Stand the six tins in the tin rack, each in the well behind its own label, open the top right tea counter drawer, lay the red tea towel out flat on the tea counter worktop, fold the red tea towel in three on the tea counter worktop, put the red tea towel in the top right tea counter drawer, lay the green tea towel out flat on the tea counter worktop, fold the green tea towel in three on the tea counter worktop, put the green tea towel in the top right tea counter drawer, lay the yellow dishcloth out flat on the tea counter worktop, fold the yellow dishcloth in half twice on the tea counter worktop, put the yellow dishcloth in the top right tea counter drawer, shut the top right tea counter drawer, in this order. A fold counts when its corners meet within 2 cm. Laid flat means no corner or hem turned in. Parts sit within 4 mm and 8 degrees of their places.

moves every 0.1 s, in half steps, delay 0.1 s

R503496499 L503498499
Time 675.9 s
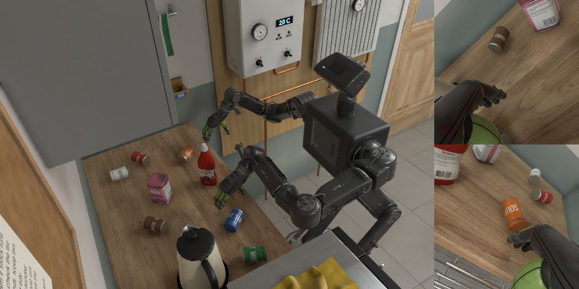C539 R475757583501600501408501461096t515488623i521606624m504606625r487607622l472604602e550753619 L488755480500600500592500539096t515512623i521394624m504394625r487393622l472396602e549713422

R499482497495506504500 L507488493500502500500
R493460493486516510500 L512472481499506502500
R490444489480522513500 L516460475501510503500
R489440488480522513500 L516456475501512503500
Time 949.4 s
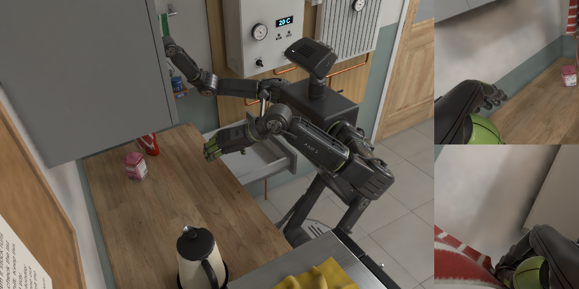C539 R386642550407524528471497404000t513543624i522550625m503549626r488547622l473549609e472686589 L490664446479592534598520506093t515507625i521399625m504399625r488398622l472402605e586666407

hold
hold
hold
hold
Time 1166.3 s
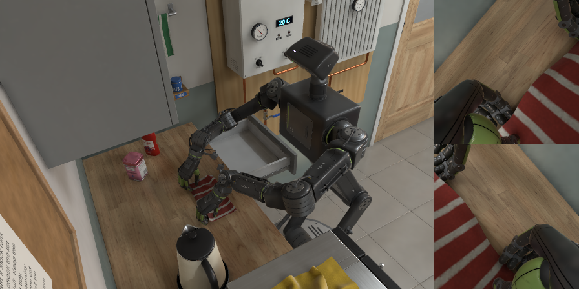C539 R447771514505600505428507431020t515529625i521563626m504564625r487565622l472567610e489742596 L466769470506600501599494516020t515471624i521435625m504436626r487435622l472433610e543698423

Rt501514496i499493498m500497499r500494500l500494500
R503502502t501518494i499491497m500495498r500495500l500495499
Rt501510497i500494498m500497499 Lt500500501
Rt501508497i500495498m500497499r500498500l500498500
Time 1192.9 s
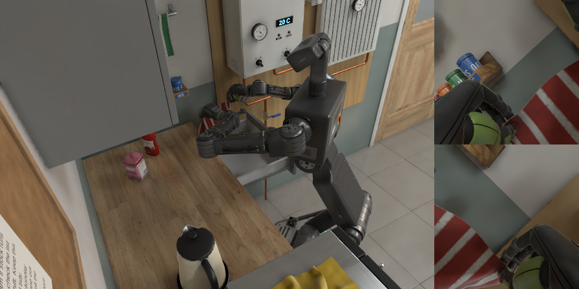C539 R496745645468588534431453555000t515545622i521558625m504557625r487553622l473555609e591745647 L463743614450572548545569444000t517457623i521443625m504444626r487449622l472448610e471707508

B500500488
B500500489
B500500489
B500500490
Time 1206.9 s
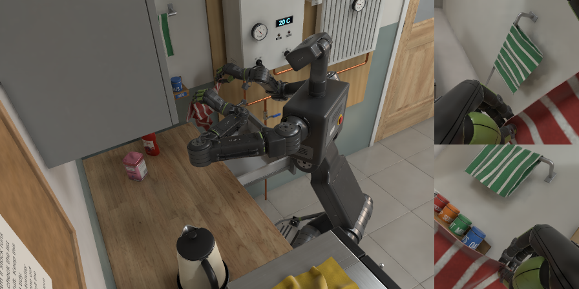C539 R482694616436567538439426529000t515545622i521558625m504557624r487553622l473555609e559730639 L458693577417534545529594481000t516457623i521443626m503445625r487450622l472448610e466696484

R499428502505494510500 L503428499506498509500
R501456503i499490497 L504456500
R502484501501500503500 L502484501
L502496501
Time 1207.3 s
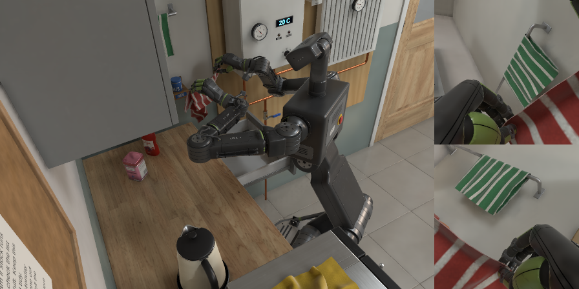C539 R481684617432563538442423526000t515545622i521558625m504557624r487553622l473555609e557725639 L458683577416530545526595484000t516457623i521443626m503445625r487450622l472448610e466693485

R503498499i500490496r500499500l500499500
hold
hold
R506498501 L504498500
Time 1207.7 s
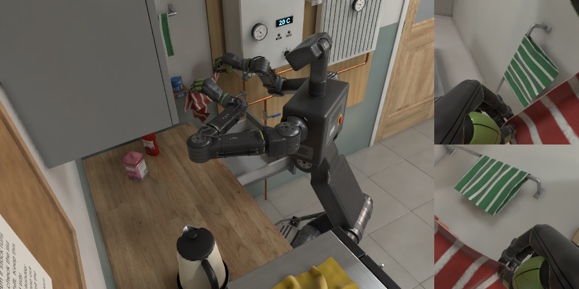C539 R481684617432563538442423526000t516545622i522557625m504557624r487552622l473554609e556725639 L458683577416530545525595484000t516457623i521443626m503445625r487450622l472448610e466693485

L506496501
R505498503 L506496501
hold
hold
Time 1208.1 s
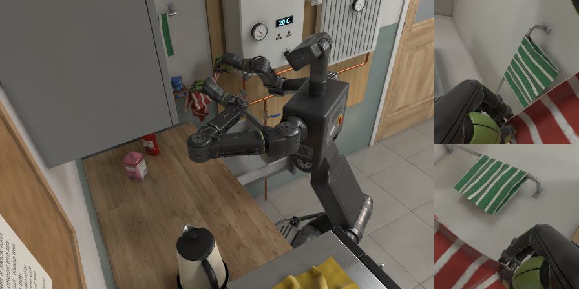C539 R482684617432563538442423526000t516545622i522557625m504557624r487552622l473554609e557726639 L459683577416530545525595484000t516457623i521443626m503445625r487450622l472448610e466693485

hold
hold
hold
hold
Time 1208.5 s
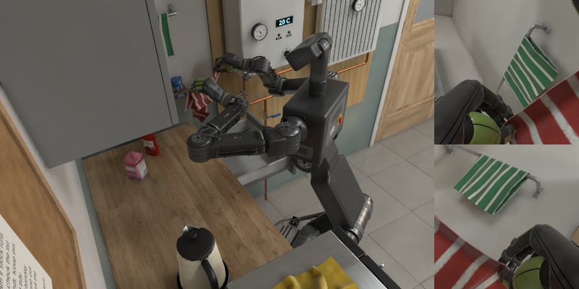C539 R482684617432563538442423526000t516545622i522557625m504557624r487552622l473554609e557726639 L459683577416530545525595484000t516457623i521443626m503445625r487450622l472448610e466693485

hold
hold
hold
hold
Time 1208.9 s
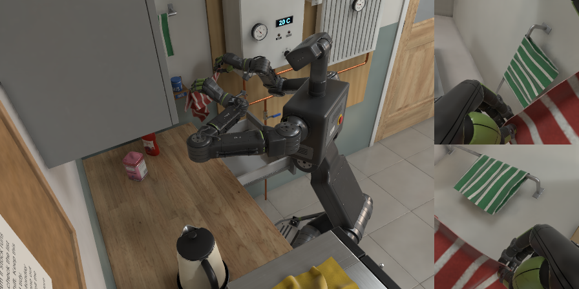C539 R482684617432563538442423526000t516545622i522557625m504557624r487552622l473554609e557726639 L459683577416530545525595484000t516457623i521443626m503445625r487450622l472448610e466693485

hold
hold
hold
hold
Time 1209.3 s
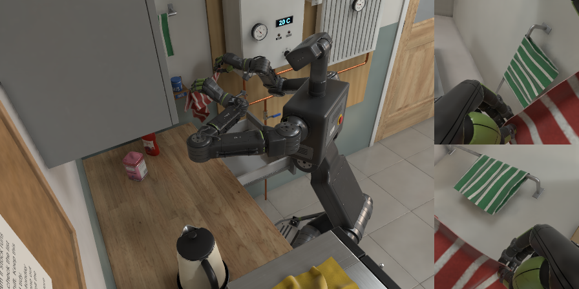C539 R482684617432563538442423526000t516545622i522557625m504557624r487552622l473554609e557726639 L459683577416530545525595484000t516457623i521443626m503445625r487450622l472448610e466693485

hold
hold
hold
hold
hold
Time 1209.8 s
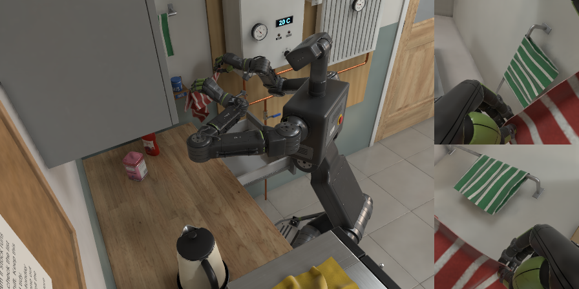C539 R482684617432563538442423526000t516545622i522557625m504557624r487552622l473554609e557726639 L459683577416530545525595484000t516457623i521443626m503445625r487450622l472448610e466693485

hold
hold
hold
B500500502
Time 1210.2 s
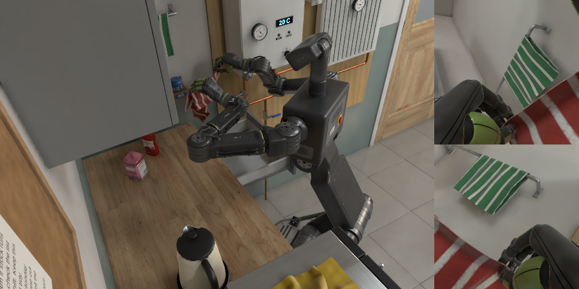C539 R482684617432563538442423526000t516545622i522557625m504557624r487552622l473554609e557726639 L459683577416530545525595484000t516457623i521443626m503445625r487450622l472448610e466693485

B500500509
B500500519
B500500529
B500500538
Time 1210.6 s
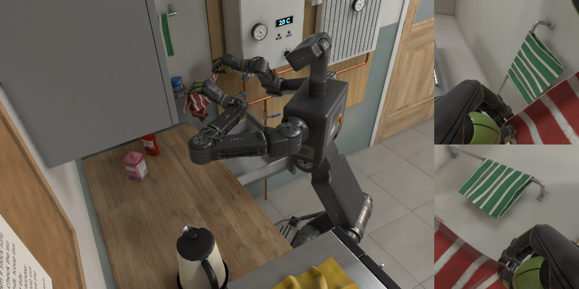C539 R478684612430563534441423523000t516545622i522557625m504557624r487552622l473554609e552726638 L457683571414530541526595485000t516457623i521443626m503445625r487450622l472448610e468693479

B500500546
B500500554
B500500561
B500500567
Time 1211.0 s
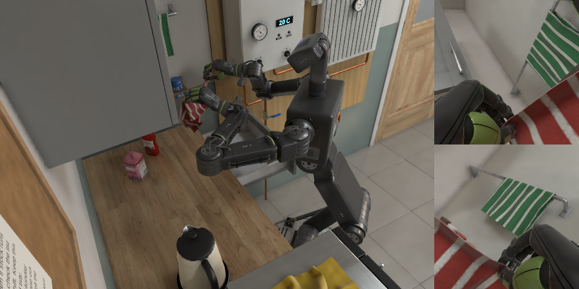C539 R467684594426563523438423513000t516545622i522557625m504557624r487552622l473554609e535726632 L452683550408530526528595490000t516457623i521443626m503445625r487450622l472448610e478693462

B500500572
B500500576
B500500579
B500500581
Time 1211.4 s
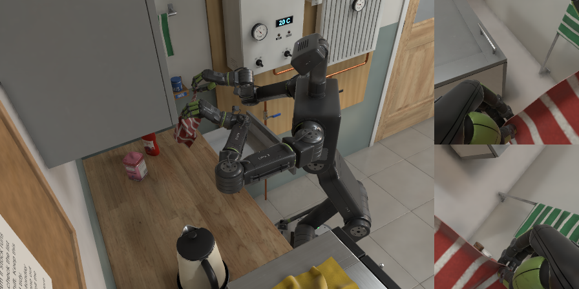C539 R456684566423563506437423499000t516545622i522557625m504557624r487552622l473554609e515726618 L452683520405530505530595496000t516457623i521443626m503445625r487450622l472448610e497693440

B500500582
B500500582
B500500580
B500500578
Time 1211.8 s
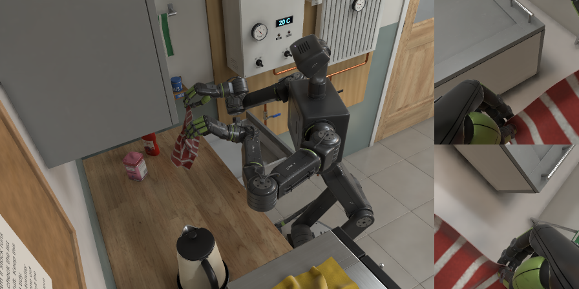C539 R452684534424563487439423483000t515545622i522557625m504557624r487552622l473554609e496726599 L459683488406530482530595504000t516457623i521443626m503445625r487450622l472448610e522693422

R503498502 B500500574
B500500569
B500500562
B500500556
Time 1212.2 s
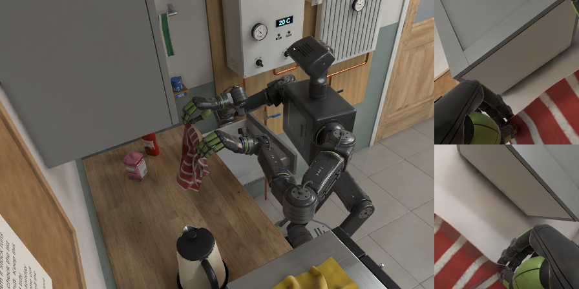C539 R455684507428563471444423471000t515545622i522557625m504556624r487552622l473554609e484726579 L471683463412530463528595510000t516457623i521443626m503445625r487450622l472448610e547693412

B500500549
B500500540
B500500531
B500500523
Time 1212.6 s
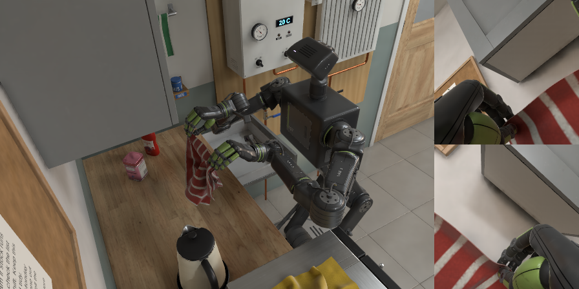C539 R459684491432563462448423464000t515545622i522557625m504556624r487552622l473554609e479726567 L481683450417530452527595513000t516457623i521443626m503445625r487450622l472448610e562693408

B500500513
hold
hold
B500500500
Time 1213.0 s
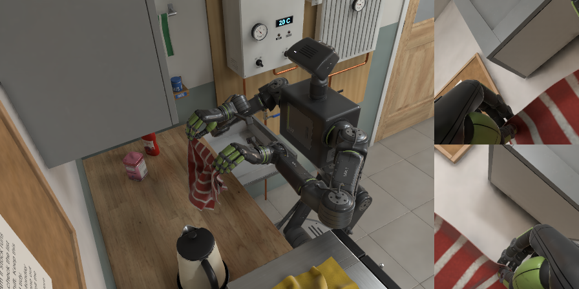C539 R460684488433563461449423463000t515545622i522557625m504556624r487552622l473554609e479726564 L483683448419530450526595514000t516457623i521443626m503445625r487450622l472448610e565693407

hold
hold
hold
hold
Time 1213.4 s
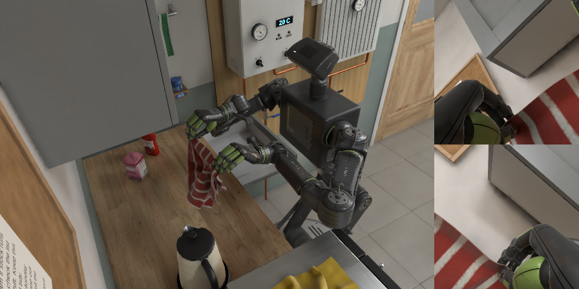C539 R460684488433563461449423463000t515545622i522557625m504556624r487552622l473554609e479726564 L483683447419530450526595514000t516457623i521443626m503445625r487450622l472448610e565693407

hold
hold
hold
hold
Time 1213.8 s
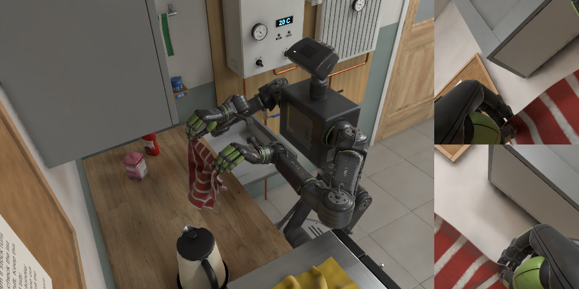C539 R460684488433563461449423463000t515545622i522557625m504556624r487552622l473554609e479726564 L483683447419530450526595514000t516457623i521443626m503445625r487450622l472448610e565693407

hold
hold
hold
hold
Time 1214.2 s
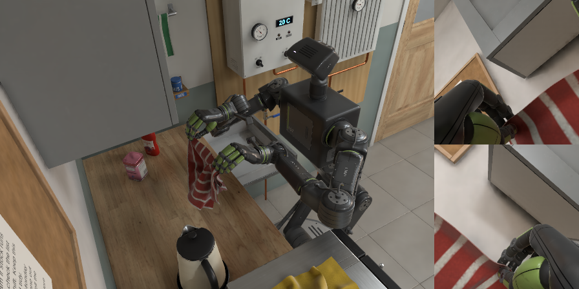C539 R460684488433563461449423463000t515545622i522557625m504556624r487552622l473554609e479726564 L483683447419530450526595514000t516457623i521443626m503445625r487450622l472448610e565693407

hold
hold
hold
hold
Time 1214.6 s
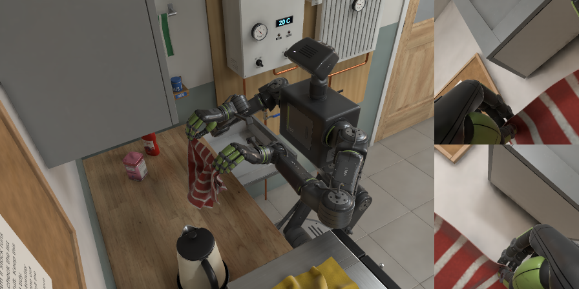C539 R460684488433563461449423463000t515545622i522557625m504556624r487552622l473554609e479726564 L483683447419530450526595514000t516457623i521443626m503445625r487450622l472448610e565693407

hold
hold
hold
hold
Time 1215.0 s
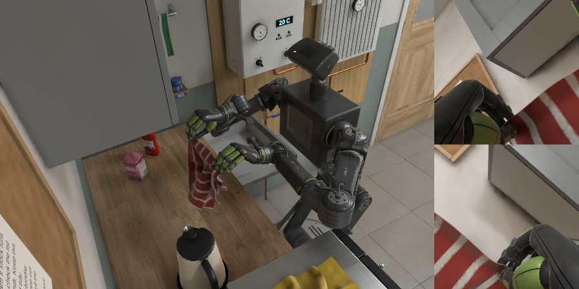C539 R460684488433563461449423463000t515545622i522557625m504556624r487552622l473554609e479726564 L483683447419530450526595514000t516457623i521443626m503445625r487450622l472448610e565693407

hold
hold
hold
R495484508502504501500 L494492510
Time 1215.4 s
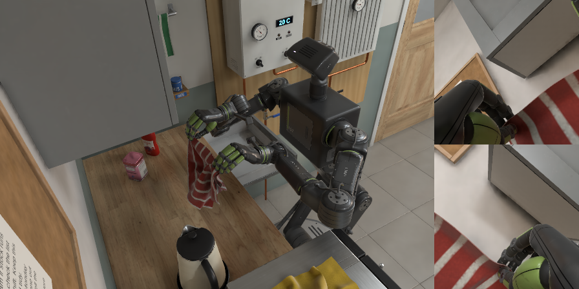C539 R460684488433563461449423463000t515545622i522557625m504556624r487552622l473554609e479726564 L483683447419530450526595514000t516457623i521443626m503445625r487450622l472448610e565693407

R487470513505508503500 L485488517
R483466515505510503500 L480488521
R483468515505510503500 L480492521504500500500
R484468514505510503500 L481494519513502501500
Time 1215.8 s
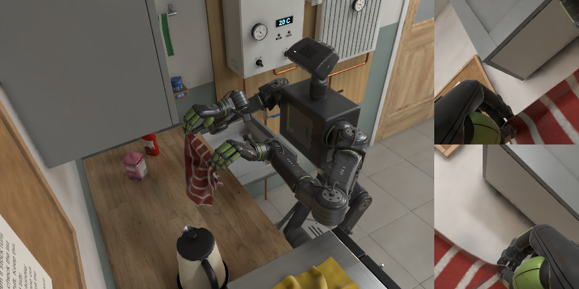C539 R456678491430563467448423463000t515545622i522557625m504556624r487552622l473554609e477720563 L479681451419530451526595515000t516457623i521443626m503445625r487450622l472448610e560692410

R485468512505510503500 L482498517523504505500
R487468513505508503500 L484500518527506505500e477508514
R487470513503508502500 L484504518528506504500
R487472513503508502500 L483504520527504505500
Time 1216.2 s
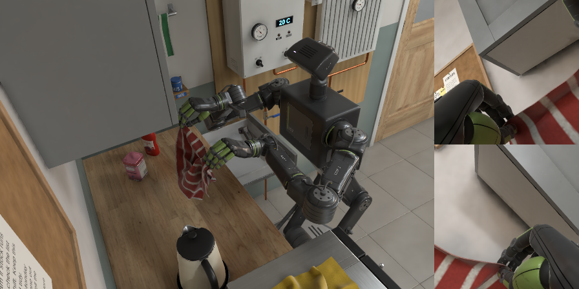C539 R453672493427563474447423464000t515545622i522557625m504556624r487552622l473554609e475714561 L474682455416537460525591532000t516457623i521443626m503445625r487450622l472448610e555694413

R488474511502508504500 L483508520528504504500
R489476510502508504500 L482510522528504504500
R489476510505508503500 L481510523527504505500
R491476511505506503500 L482512524527504505500e477518518
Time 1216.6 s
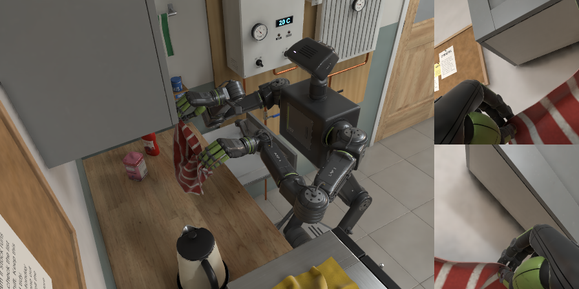C539 R449667495424562481446423465000t515545622i522557625m504556624r487552622l473554609e474709561 L470684460414541471523583550000t516457623i521443626m503445625r487450622l472448610e549699417

R492476509503506502500 L482512524528504504500
R492478509502506501500 L481512526528506504500
R492480509503506502500 L481514526528506504500
R493482507503506502500 L481516526527504505500
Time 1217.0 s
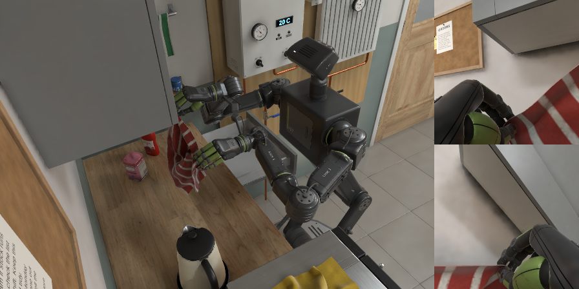C539 R447663497422561486446423466000t515545622i522557625m504556624r487552622l473554609e474705560 L465687465412544484524572566000t516457623i521443626m503445625r487450622l472448610e544703422

R493482507 L480516528527504505500
R494482506502504501500 L482514529528504504500e481520523
R493484507503504502500 L482514529528506504500
R496486507502504504500 L482512529527506505500
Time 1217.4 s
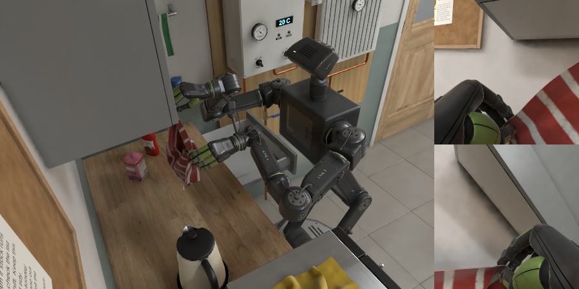C539 R445659499421561490445424466000t515545622i522557625m504556624r487552622l473554609e474702560 L461691471410544496524557579000t516457623i521443626m503445625r487450622l472448610e540709427

R497486505501504503500 L481514531527504505500
R497486505502504501500 L482512529528504504500
R497488505 L483512527528504504500
R500490504502502501500 L483512527528504504500e489520521
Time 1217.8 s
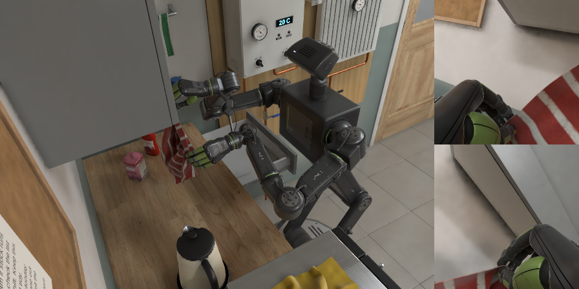C539 R443657500421560492445423466000t515545622i522557625m504556624r487552622l473554609e473700560 L456694478409541508526540588000t516457623i521443626m503445625r487450622l472448610e537715433

R500490504 L483510527527506505500
R501490503502502501500 L487510525527506505500
R499490502 L488510523528504504500
R499492502500502500500 L489510521528504504500
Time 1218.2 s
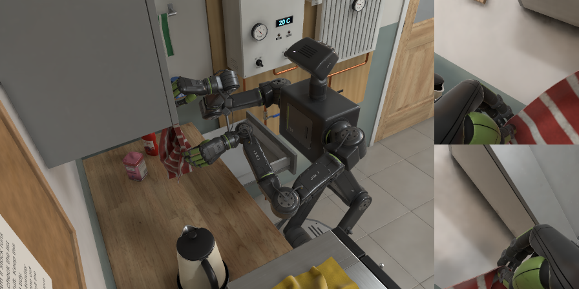C539 R443656500420560494445424466000t516545622i522557625m504556624r487552622l473554609e473699560 L452697484408535520528521594000t516457623i521443626m503445625r487450622l472448610e535719438

R501494503499502502500 L490508520528504504500
R503494502 L491508518527506505500e500520514
L493508515526504504500e501518510
L497506508515502502500
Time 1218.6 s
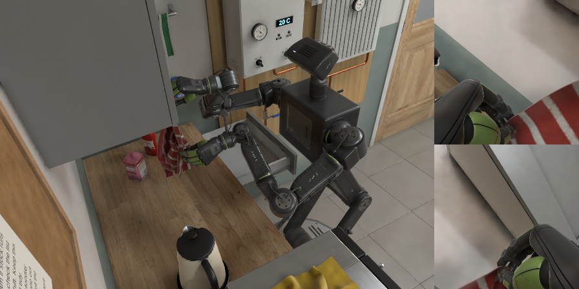C539 R442655501420559495445423467000t516545622i522557625m504556624r487552622l473554609e473698560 L450698488408527529531503595000t516457623i521443626m503445625r487450622l472448610e535724442

Lt501485494
Lt500491497i499507497m501502499r500497500l500498500
L504500498500500500500t499503500i499500499m501497500r500492500l500495500
Lt499511501i500496499m500493500r500492500l500492500
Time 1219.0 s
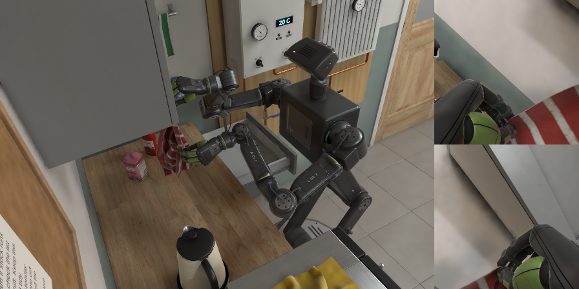C539 R442655501420559495445423467000t516545622i522557625m504556624r487552622l473554609e473698560 L449698489408526530532500595000t517458623i521442626m504444625r487447622l472445610e535725442

Lt498512501i500495500m500493500r500491500l500490500
Lr500494500l500494500
Lt500503500m500499500l500496500
hold
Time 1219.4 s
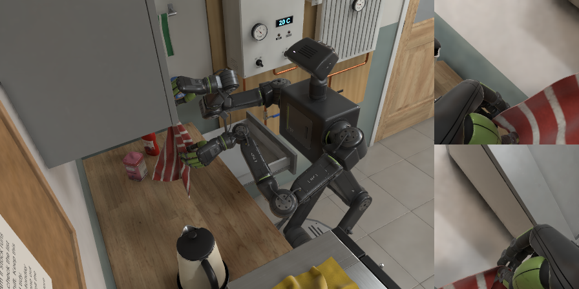C539 R442655501420559494445423467000t516545622i522557625m504556624r487552622l473554609e473698560 L449699488408526530532500595016t515469624i521438626m504438625r487438622l472436610e535725442

Lt500506500i500494500m500494500r500494500l500493500
Lt500508501i500493500m500492500r500492500l500492500
Li500494500
Lt500503500
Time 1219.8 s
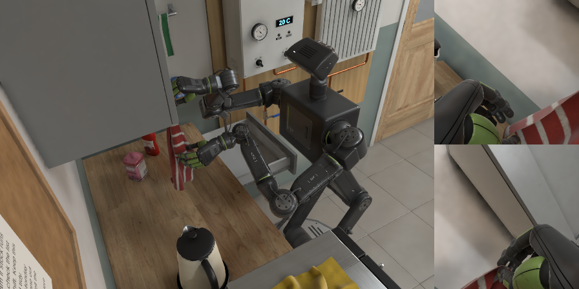C539 R442655501420559494445423467000t516545622i522557625m504556624r487552622l473554609e473698560 L449699488408526530532501595030t515475625i521431626m504431625r487431622l472429610e535725442

hold
hold
hold
hold
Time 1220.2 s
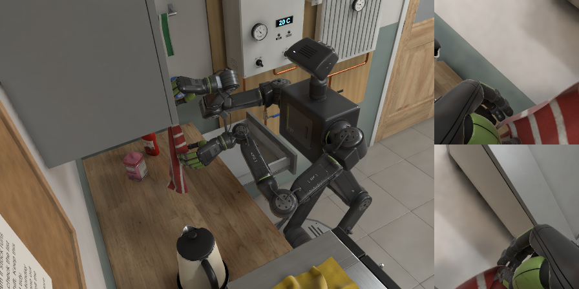C539 R442655501420559494445423467000t516545622i522557625m504556624r487552622l473554609e473698560 L449699488408526530532501595031t515476624i521430626m504430625r487430622l472428610e535725442

hold
hold
hold
hold
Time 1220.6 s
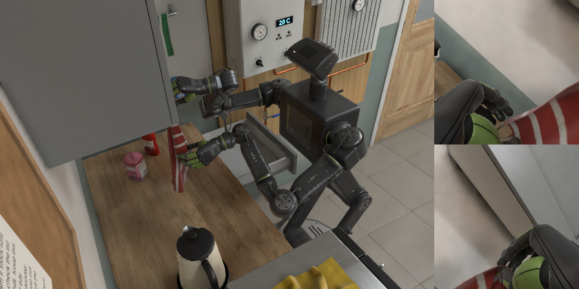C539 R442655501420559495445423467000t516545622i522557625m504556624r487552622l473554609e473698560 L449699488408526530532501595031t515476624i521430626m504430625r487430622l472428610e535725442

hold
hold
R504496498 L503498499
L504498498
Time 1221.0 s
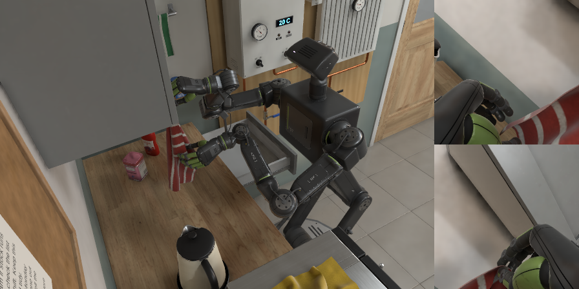C539 R442655501420559495445423467000t516545622i522557625m504556624r487552622l473554609e473698560 L449699488408526530532501595031t515476624i521430626m504430625r487430622l472428610e535725442

R504498498
hold
hold
hold
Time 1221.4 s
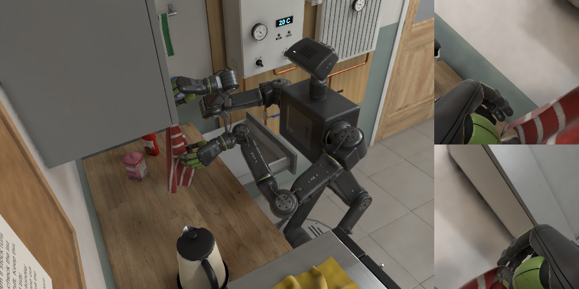C539 R442655500420559495445423467000t516545622i522557625m504556624r487552622l473554609e474698560 L450699488408526530532501595031t515476624i521430626m504430625r487430622l472428610e535725442

hold
hold
hold
hold
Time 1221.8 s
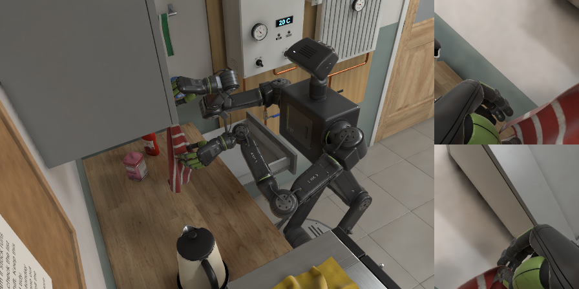C539 R442655500420559495445423467000t516545622i522557625m504556624r487552622l473554609e474698560 L450699488408526530532501595031t515476624i521430626m504430625r487430622l472428610e535725442

hold
hold
hold
hold
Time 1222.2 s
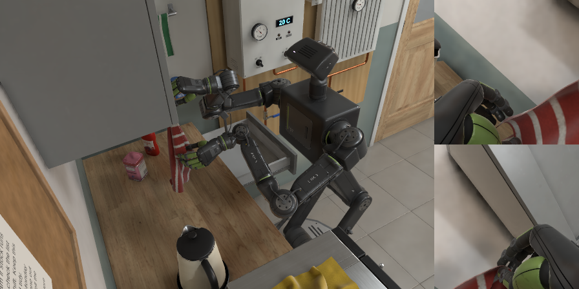C539 R442655500420559494445423467000t516545622i522557625m504556624r487552622l473554609e474698560 L450699488408526530532501595031t515476624i521430626m504430625r487430622l472428610e535725442

hold
hold
hold
hold
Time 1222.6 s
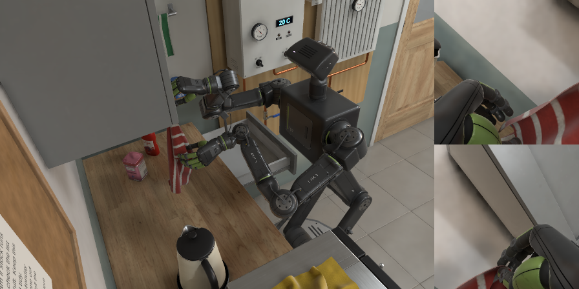C539 R442655500420559494445423467000t516545622i522557625m504556624r487552622l473554609e474698560 L450699488408526530532501595031t515476624i521430626m504430625r487430622l472428610e535725442

hold
hold
hold
hold
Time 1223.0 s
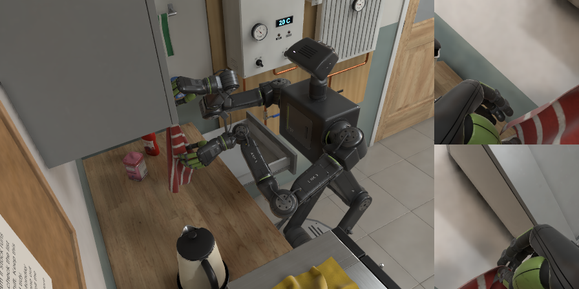C539 R442655500420559495445423467000t516545622i522557625m504556624r487552622l473554609e474698560 L450699488408526530532501595031t515476624i521430626m504430625r487430622l472428610e535725442

hold
hold
hold
hold
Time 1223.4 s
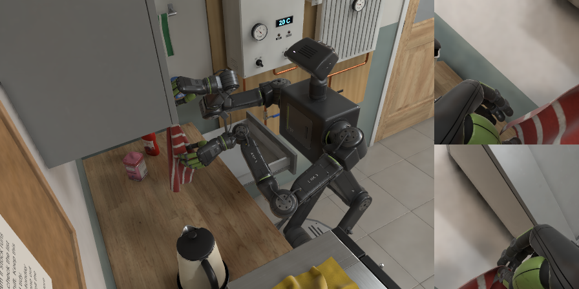C539 R442655500420559495445423467000t516545622i522557625m504556624r487552622l473554609e474698560 L450699488408526530532501595031t515476624i521430626m504430625r487430622l472428610e535725442

hold
hold
hold
hold
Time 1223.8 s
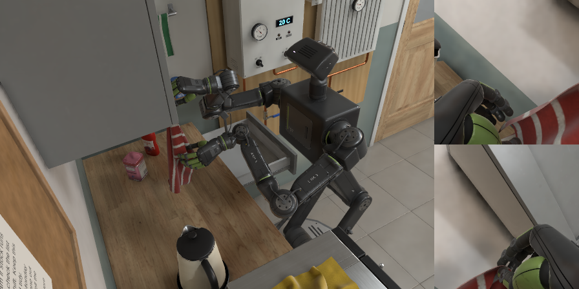C539 R442655500420559495445423467000t516545622i522557625m504556624r487552622l473554609e474698560 L450699488408526530532501595031t515476624i521430626m504430625r487430622l472428610e535725442

hold
hold
hold
hold
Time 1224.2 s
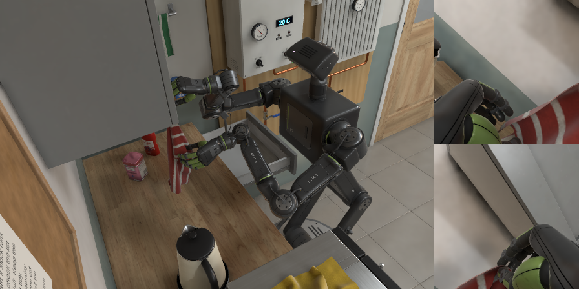C539 R442655500420559495445423467000t516545622i522557625m504556624r487552622l473554609e474698560 L450699488408526530532501595031t515476624i521430626m504430625r487430622l472428610e535725442

hold
hold
hold
hold
